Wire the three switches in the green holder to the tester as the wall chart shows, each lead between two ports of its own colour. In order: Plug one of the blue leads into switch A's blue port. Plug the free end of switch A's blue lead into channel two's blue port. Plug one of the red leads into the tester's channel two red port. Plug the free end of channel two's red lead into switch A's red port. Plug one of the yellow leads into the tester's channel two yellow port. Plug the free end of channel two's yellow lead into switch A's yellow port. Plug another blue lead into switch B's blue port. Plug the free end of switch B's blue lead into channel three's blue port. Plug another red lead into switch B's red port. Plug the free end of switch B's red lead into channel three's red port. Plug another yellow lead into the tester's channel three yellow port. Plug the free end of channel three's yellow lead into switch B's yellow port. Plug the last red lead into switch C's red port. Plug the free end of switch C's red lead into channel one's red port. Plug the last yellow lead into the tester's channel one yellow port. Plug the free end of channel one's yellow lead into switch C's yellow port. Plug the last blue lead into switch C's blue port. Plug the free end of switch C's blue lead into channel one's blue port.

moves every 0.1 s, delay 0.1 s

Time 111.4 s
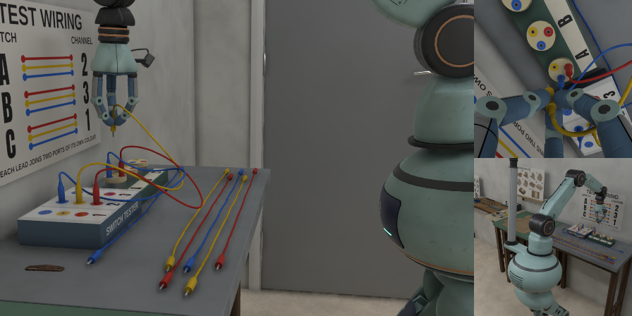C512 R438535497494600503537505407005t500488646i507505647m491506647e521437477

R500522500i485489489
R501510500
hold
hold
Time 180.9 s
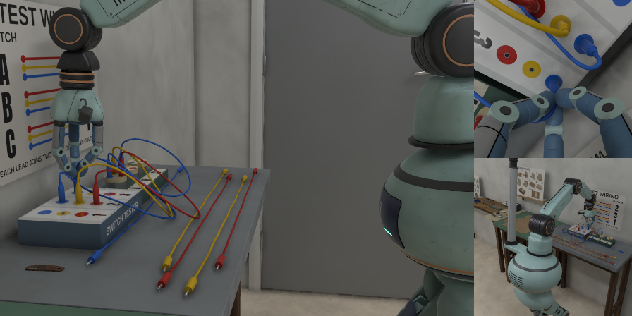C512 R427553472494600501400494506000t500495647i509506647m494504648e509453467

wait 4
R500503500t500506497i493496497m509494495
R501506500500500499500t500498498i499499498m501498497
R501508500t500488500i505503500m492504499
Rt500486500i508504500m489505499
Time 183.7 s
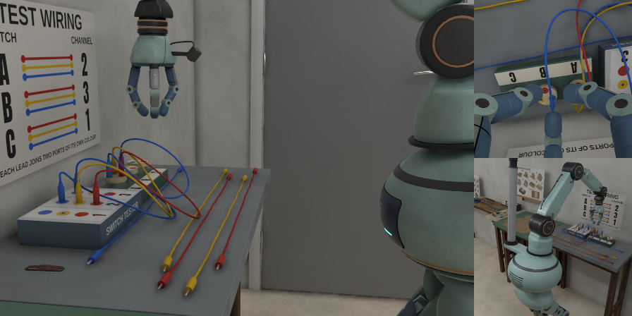C512 R462530504499600502430500428025t500480647i518510646m482510646e533425478

R549517544502472498500
R549521543502473498500
R545529540502475498500
R540541536502478498500
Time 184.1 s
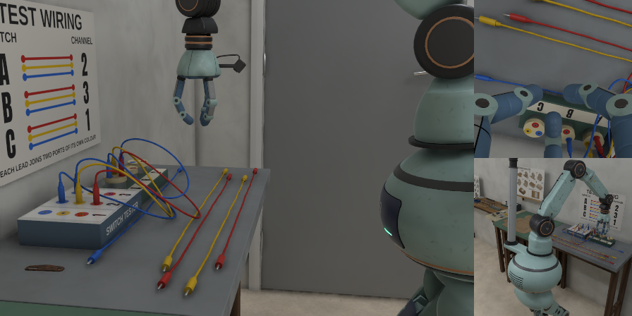C512 R483538523499600503465503406025t500480647i518510646m482510646e541421485

R531549528501483498500
R521549519501489499500
R513541511501494499500
R507529504
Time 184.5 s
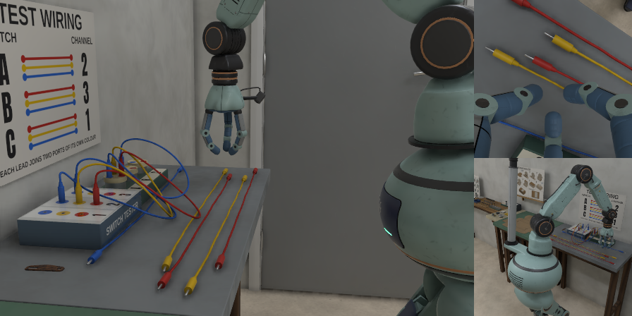C512 R495558534500600504487504401025t500480647i518510646m482510646e538427495

R503517501501499500500
R501507500
hold
hold
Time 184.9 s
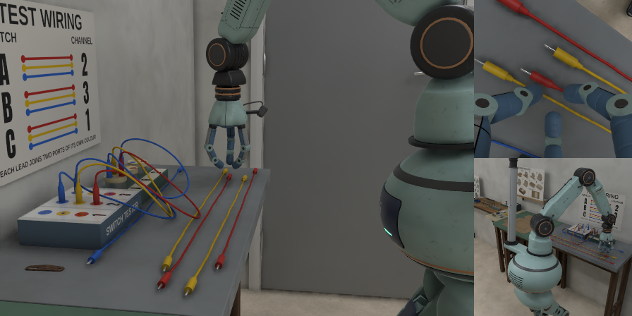C512 R496564534501600505488505401025t500480647i518510646m482510646e535431498

R500500500t500494499i496498500m504498500
hold
Rt500493500m504498501
Rt500491500i496498500m504498500
Rt500491501
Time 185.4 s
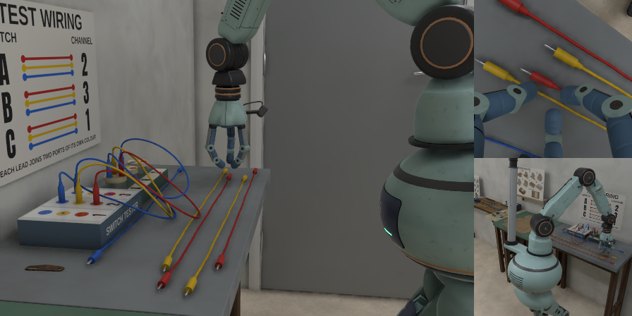C512 R496564534501600505488505401024t500473646i514508646m486509647e535431498

Rt500491500
Rt500493500
Rt500495500
hold
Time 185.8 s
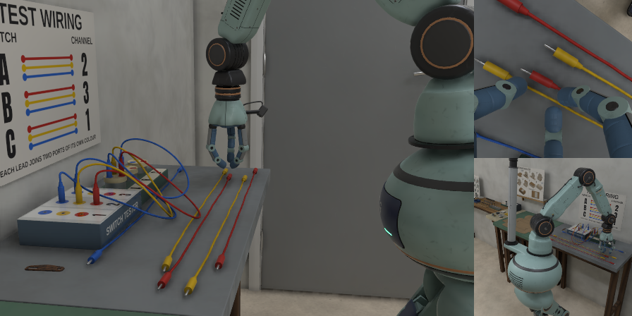C512 R496564534501600505488505401027t500463646i512507647m488507647e535431498

hold
R499510501500499500500
R499519502
R499519501500499500500
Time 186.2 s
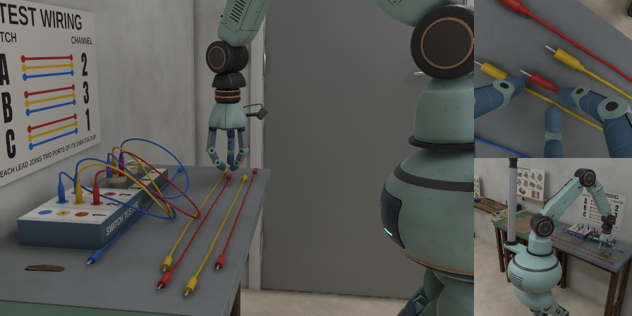C512 R496567535501600505489505401028t500461647i512507646m488507647e534432499

R500514500
R500509500
R499505500
hold
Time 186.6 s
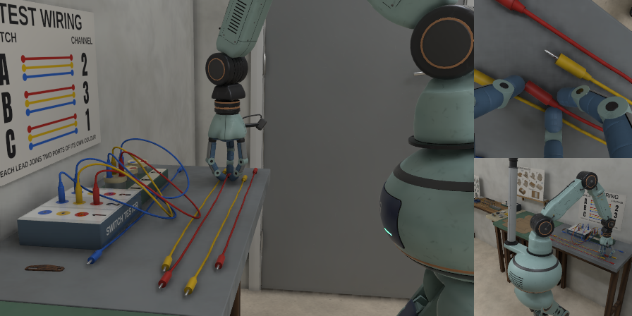C512 R496572535501600505490505401028t500460647i512507646m488507647e531436501

hold
Rt500502500
hold
Rt500503500
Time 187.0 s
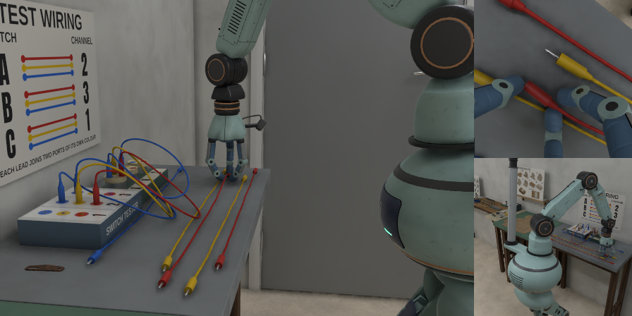C512 R496572535501600505490505401029t500460647i512507646m488507647e531437501

Rt500504499i496498500m504497500
hold
Rt500504499i496498500
Rt500501500i496497500m504497500
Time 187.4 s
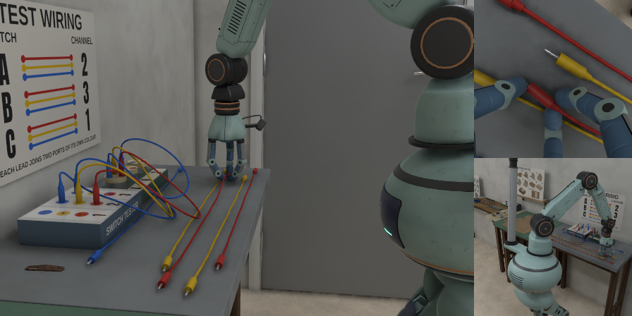C512 R496572535501600505490505401023t500463646i509505647m491505647e531437501

Rt500499501
Rt500497501i496497500m504497500
Rt500496501i495497498m505497498
R500502501t500496500i494497497m506498497
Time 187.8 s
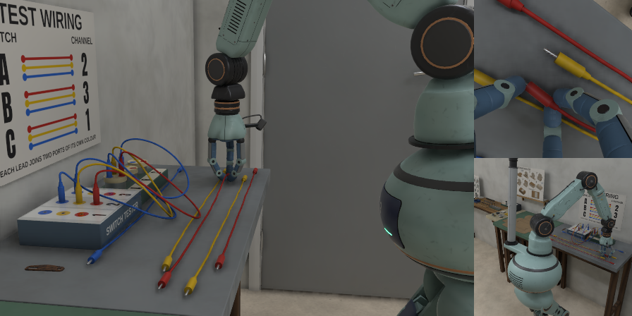C512 R496572535501600505490505401022t500461647i508504648m492504648e531436501

Rt500498499i496498497m504500497
hold
Rt500504500i502501500m498501500
Rt500506500
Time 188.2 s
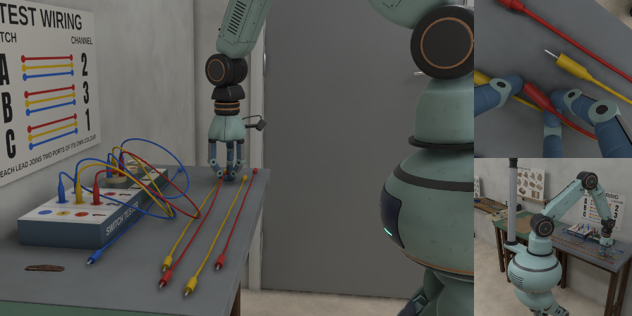C512 R496572535501600505490505401020t500458646i506503646m494503646e531437501

Rt500508500
Rt500508500m500501500
R501501500501500500500i500501500
R501500499508500499500t500501500
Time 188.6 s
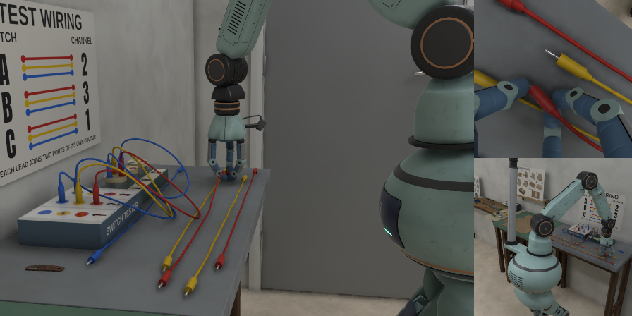C512 R496572535501600505490505401017t500466646i507504646m493504646e531437501

R501499499516500498500t500494500m502501501
R500498498519500498500t500491500i500501501
R499497498520500498500t500494500i499500501m503501501
R499498499521500498500
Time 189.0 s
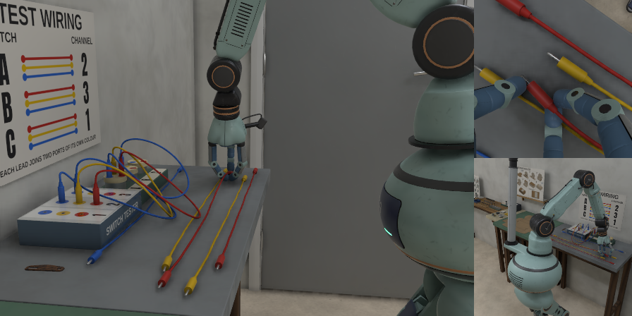C512 R496572535503596527490527404022t500461647i508505647m493505648e529435496

R498498499521500498500i499499499m500499499
R498498498524500498500t500501500
R498497498529500498500
R498498498533500497500
